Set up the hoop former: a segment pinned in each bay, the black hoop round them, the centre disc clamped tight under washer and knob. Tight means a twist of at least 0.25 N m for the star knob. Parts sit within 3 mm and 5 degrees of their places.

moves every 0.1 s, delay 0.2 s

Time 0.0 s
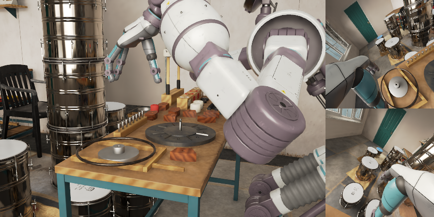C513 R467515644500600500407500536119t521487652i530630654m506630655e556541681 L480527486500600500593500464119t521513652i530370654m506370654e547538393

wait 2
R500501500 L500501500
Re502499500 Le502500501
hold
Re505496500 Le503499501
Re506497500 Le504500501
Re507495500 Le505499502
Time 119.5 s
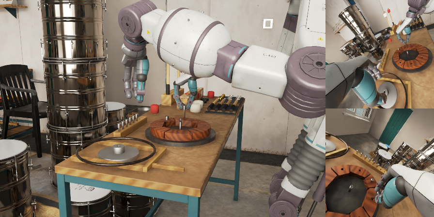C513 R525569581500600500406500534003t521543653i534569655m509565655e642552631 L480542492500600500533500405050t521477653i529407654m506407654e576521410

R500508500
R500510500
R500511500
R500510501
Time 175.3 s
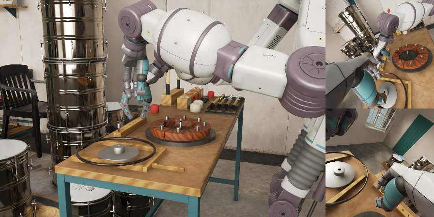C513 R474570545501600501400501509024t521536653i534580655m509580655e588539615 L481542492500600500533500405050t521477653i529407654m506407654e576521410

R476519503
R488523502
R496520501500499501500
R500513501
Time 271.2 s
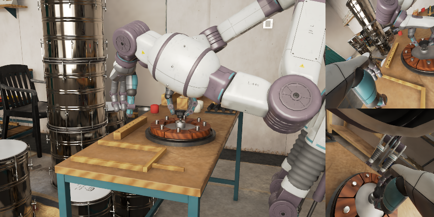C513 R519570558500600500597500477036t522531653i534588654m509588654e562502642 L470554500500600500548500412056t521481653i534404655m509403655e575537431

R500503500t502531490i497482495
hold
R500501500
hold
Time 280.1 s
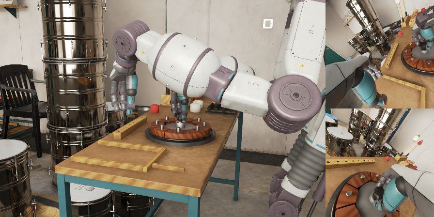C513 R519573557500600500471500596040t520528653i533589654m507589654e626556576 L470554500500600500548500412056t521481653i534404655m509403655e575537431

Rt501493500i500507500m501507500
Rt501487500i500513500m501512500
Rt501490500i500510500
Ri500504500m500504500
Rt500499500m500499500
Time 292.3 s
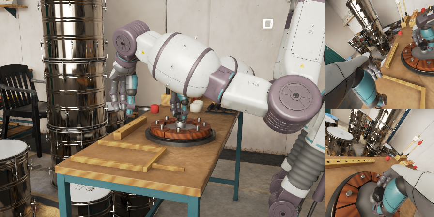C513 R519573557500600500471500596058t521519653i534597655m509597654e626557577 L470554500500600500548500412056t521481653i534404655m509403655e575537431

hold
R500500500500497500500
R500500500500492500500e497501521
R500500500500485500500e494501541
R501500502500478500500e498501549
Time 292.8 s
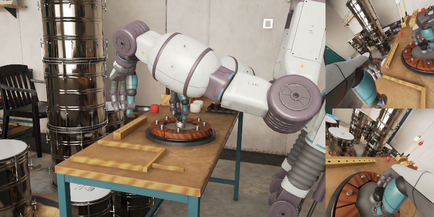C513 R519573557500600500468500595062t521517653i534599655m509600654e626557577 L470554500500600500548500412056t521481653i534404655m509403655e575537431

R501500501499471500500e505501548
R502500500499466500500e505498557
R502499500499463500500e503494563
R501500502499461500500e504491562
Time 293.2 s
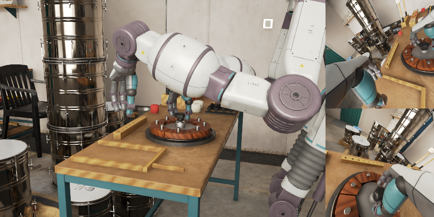C513 R519573557500600501438500579062t521517653i534599655m509600654e625557595 L470554500500600500548500412056t521481653i534404655m509403655e575537431

R501500502498461500500e510492551
R501500502498461500500e510490548
R501499501499461500500e503485551
R500500502499461500500e496480555
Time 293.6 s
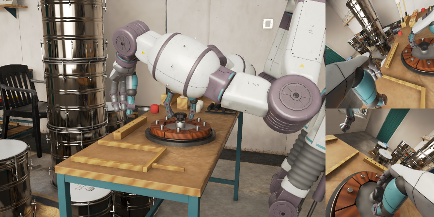C513 R520573557500600501406500535062t521516653i534599655m509600654e627554618 L470554500500600500548500412056t521481653i534404655m509403655e575537431

R500500502498462500500e492476554
R500500502498462499500
R500499502498461499500
R500500502498461499500
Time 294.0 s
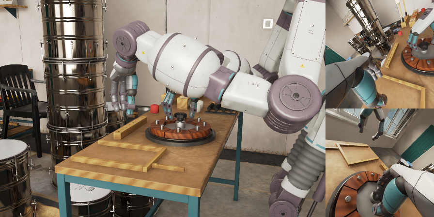C513 R520573557500600502402500481062t521516653i534599655m509600654e626547639 L470554500500600500548500412056t521481653i534404655m509403655e575537431

R500499502498462500500
R499499502498462499500
R499500502498461499500
R498500502498461499500
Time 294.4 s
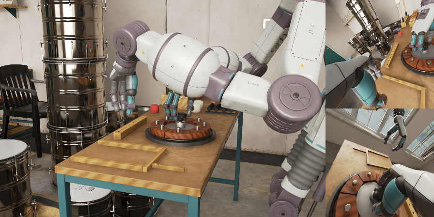C513 R520573558499600502426500432062t521516653i534599655m509600654e617534656 L470554500500600500548500412056t521481653i534404655m509403655e575537431

R498500502499462499500
R498499501499462498500
R499499500499461498500
R498500501499461499500
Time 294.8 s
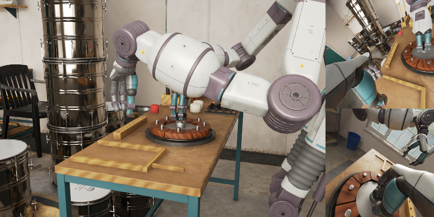C513 R520573558499600501472501404062t521516653i534599655m509600654e604522664 L470554500500600500548500412056t521481653i534404655m509403655e575537431

R498500500500461499500
R498499500500461499500
R498499499500461499500
R499500499501462499500
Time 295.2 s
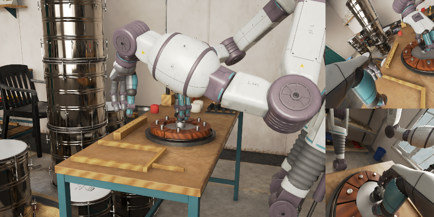C513 R519573559499600500527500404062t521516653i534599655m509600654e590516661 L470554500500600500548500412056t521481653i534404655m509403655e575537431

R499500499501462499500e462484475
R499499499501461499500e461478476
R498499499501463499500e464479476
R499499499501467499500
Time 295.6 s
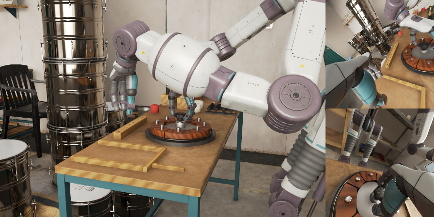C513 R519573558499600499573500432062t521516653i534599655m509600654e576510652 L470554500500600500548500412056t521481653i534404655m509403655e575537431

R500500499501473499500
R499499499501480500500
R499499499501487500500
hold
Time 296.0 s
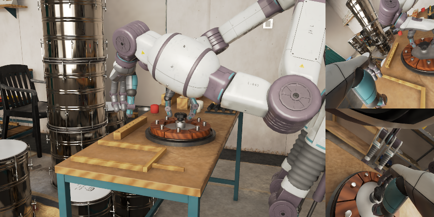C513 R519573558500600499595500469062t521516653i534599655m509600654e565504644 L470554500500600500548500412056t521481653i534404655m509403655e575537431

hold
R500500501
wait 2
Rt501503500i500498500m500498500
Rt501507500i500495500m500495500
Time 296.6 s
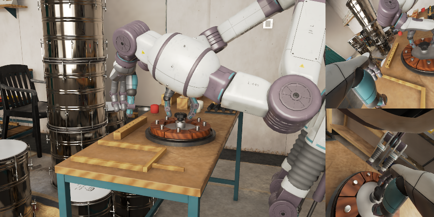C513 R518573558500600500597500477062t521516653i534599655m509600654e562503642 L470554500500600500548500412056t521481653i534404655m509403655e575537431

Rt500510500i500491500m500492500
Rt500511500i500489500m500490500
Rt500510500i500489500m500489500
Rt500509500i500499500m500496500
R499500500t500501500i500497499m500499499
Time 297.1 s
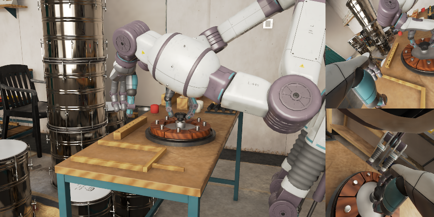C513 R518573558500600500597500477045t521526653i534591655m509592655e562503642 L470554500500600500548500412056t521481653i534404655m509403655e575537431

Rt500505498i499494498m500496498
Rt501512497i499489498m500491497
Rt502518495i498487497m500488496
Rm500489497
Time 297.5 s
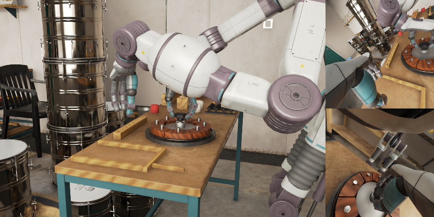C513 R519573558500600500597500477039t521530653i534589655m509590654e562503642 L470554500500600500548500412056t521481653i534404655m509403655e575537431

R499500501500504500500t502518496i498487497m499489497
R499500501500508500500
R499500501500514500500
R499500501500520500500m500489497
R499500501500525500500e516506517
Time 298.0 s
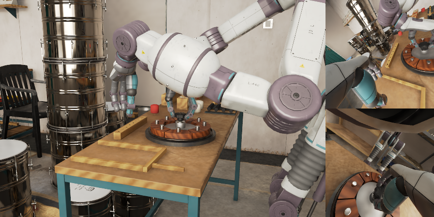C513 R519573558500600500595500470037t521531653i534588655m508589654e563504642 L470554500500600500548500412056t521481653i534404655m509403655e575537431

R499500501500527501500
R499500501500528501500
R500500501499529500500
R500500501499529500500
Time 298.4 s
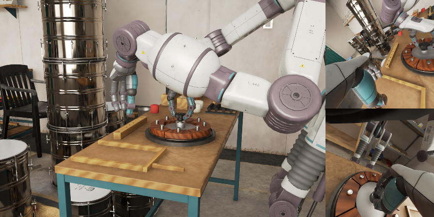C513 R519573558500600501579501439037t522530653i534588655m509589654e569506648 L470554500500600500548500412056t521481653i534404655m509403655e575537431

R500500501499529500500
R500500501499529501500
R500500501499529501500e526506520
R500500501499529500500
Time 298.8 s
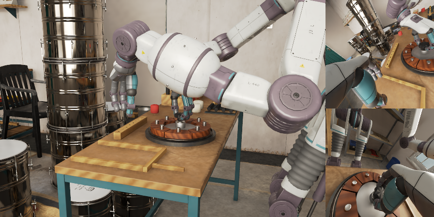C513 R519573558501600500549500413037t522530653i534588655m509588654e579511656 L470554500500600500548500412056t521481653i534404655m509403655e575537431

R500500501500529500500
R500500500500529501500
R500500501499529501500
R500500501499529501500
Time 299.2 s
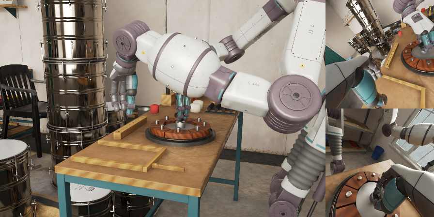C513 R519573558501600501510501401037t522530653i534588655m509588654e589513662 L470554500500600500548500412056t521481653i534404655m509403655e575537431

R500500501500529500500
R500500500500529500500
R500500500500529501500
R500500500500529501500t500519495
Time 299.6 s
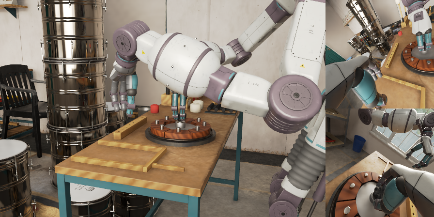C513 R520573558501600500475501403037t522530653i534587655m509588654e599517666 L470554500500600500548500412056t521481653i534404655m509403655e575537431

R500500500500529501500
R500500500500528501500
R500500500500528501500
R500500500500528501500
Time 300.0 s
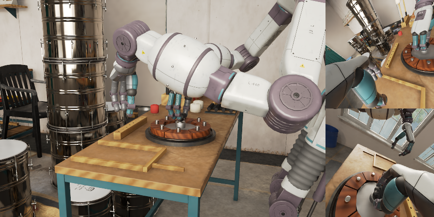C513 R520573558501600500434500425037t522530653i534587655m509588654e609524664 L470554500500600500548500412056t521481653i534404655m509403655e575537431

R500500499501528501500
R500500499501528501500
R500500499501529500500
R500500499501529500500e511522468
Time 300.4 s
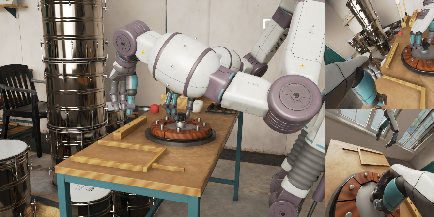C513 R520573558500600499410500457037t521529653i534587654m509588654e618535656 L470554500500600500548500412056t521481653i534404655m509403655e575537431

R500500499501528500500
R500500499501528501500
R500500499501528500500i499489498m500491497
R500500499501528500500
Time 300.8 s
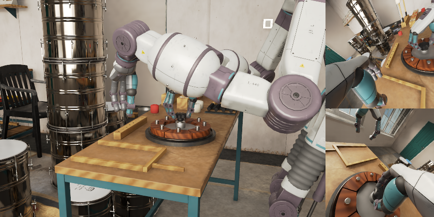C513 R520573557500600499400500497037t521529653i534586654m509587654e623544643 L470554500500600500548500412056t521481653i534404655m509403655e575537431

R500500499502528500500e498514461
R500500498502528500500
R499500498501528500500
R499500498501528499500
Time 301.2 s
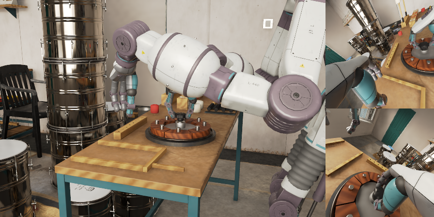C513 R520573557500600499407500537037t520529653i534586655m509588654e625551627 L470554500500600500548500412056t521481653i534404655m509403655e575537431

R500500498501528499500e493506460
R499500498501528499500
R499500499501527499500t504520495
R499500498501525499500
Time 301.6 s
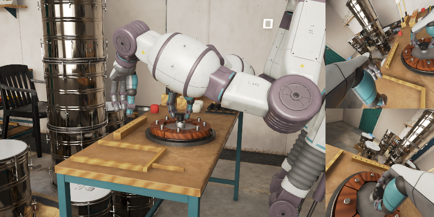C513 R519573557499600499430501571037t520529653i534586655m509588654e624555610 L470554500500600500548500412056t521481653i534404655m509403655e575537431

R499500498501521500500e500503455
R499500499501516500500e507503454
R499500499501511499500e507501461
R499500499501506499500e503499478
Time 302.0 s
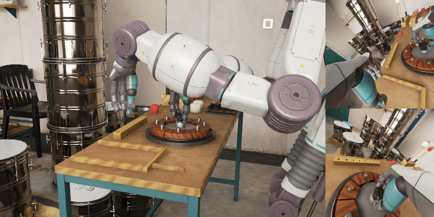C513 R519573557499600499458501591037t520529653i534586655m509588654e623556593 L470554500500600500548500412056t521481653i534404655m509403655e575537431

hold
hold
hold
Rt503515497i498492498m500493498
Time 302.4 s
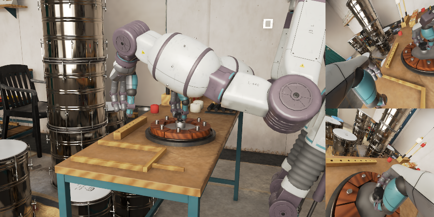C513 R519573557500600500465500594037t520529653i534586655m509588654e625557583 L470554500500600500548500412056t521481653i534404655m509403655e575537431

Rt501505499i499497499m500498499
Rt500499500i500501500m500501500
hold
Rt500499500m500501500
Ri500501500
Rt500498500i500502500m500502500
Ri500502500
Rm500502500
Rt501495500i500506500m500504500
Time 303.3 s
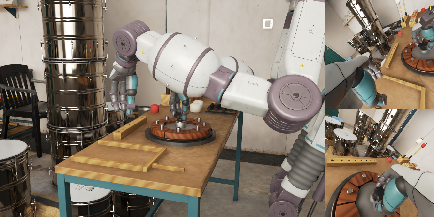C513 R519573557500600500465500594044t520526653i534589655m509591654e624557583 L470554500500600500548500412056t521481653i534404655m509403655e575537431

hold
hold
Ri499501500
hold
Rt501499501i500501500m500501500
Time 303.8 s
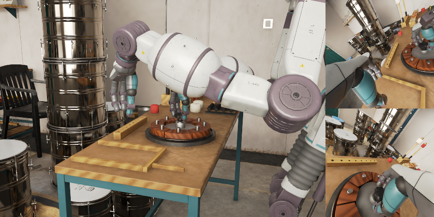C513 R519573557500600500465500594053t521521653i534595655m509595654e624557583 L470554500500600500548500412056t521481653i534404655m509403655e575537431

Rt501496501i500504500m500504500
Rm500504500
Rt500497500
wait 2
R500499499500499500500
R500499499500495500500e498501514
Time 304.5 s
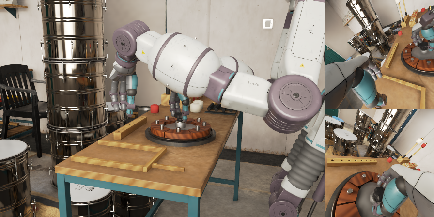C513 R519573557500600500465500594062t521517653i534599655m509599654e624557583 L470554500500600500548500412056t521481653i534404655m509403655e575537431

R500500500500489500500e496500530
R500501502500481500500e499500539
R501500501499474500500e505500541
R502500500499468500500e509499546
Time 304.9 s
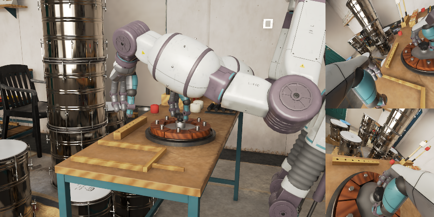C513 R519573557500600501455499589062t521517653i534599655m509599654e623557588 L470554500500600500548500412056t521481653i534404655m509403655e575537431

R502499501499464500500e509497552
R501499501499462500500e508493555
R501500501499461500500e511492549
R500500501499461500500e509490548
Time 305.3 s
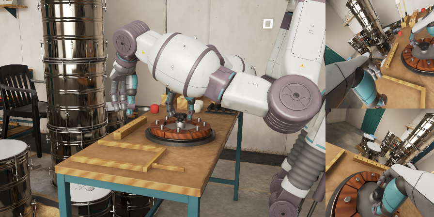C513 R519573557500600501420500559062t521517653i534599655m509599654e626556607 L470554500500600500548500412056t521481653i534404655m509403655e575537431

R501500501498461500500e504486551
R501500501498461500500e497481555
R500499502498461500500e492476555
R500500502498461500500e488473552
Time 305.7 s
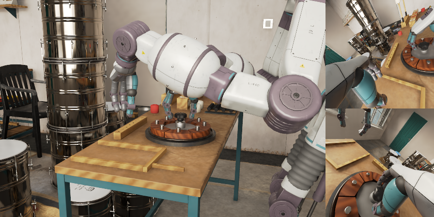C513 R520573557500600501400500508062t521517653i534599655m509599654e628552627 L470554500500600500548500412056t521481653i534404655m509403655e575537431

R500499502498462500500e484470549
R500500501498462499500
R499499501498461499500
R499500502498461499500
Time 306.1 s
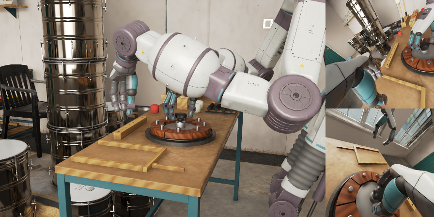C513 R520573558499600502411500455062t521517653i534599655m509599654e623541648 L470554500500600500548500412056t521481653i534404655m509403655e575537431

R498499502498461499500
R498499501498462499500
R498499501499462499500
R499500501499461499500
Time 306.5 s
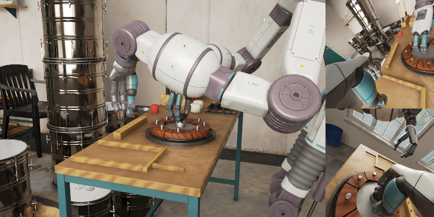C513 R520573558499600501448501415062t521517653i534599655m509599654e611528662 L470554500500600500548500412056t521481653i534404655m509403655e575537431

R499500500499461499500
R498500500499461498500
R498500499500461498500
R498499500500461499500
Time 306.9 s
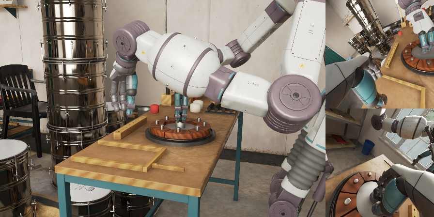C513 R520573558499600500500500400062t521517653i534599655m509599654e597518664 L470554500500600500548500412056t521481653i534404655m509403655e575537431

R499499499500461499500
R498499499500462499500
R498500499501462499500
R499500499501461500500e461479476
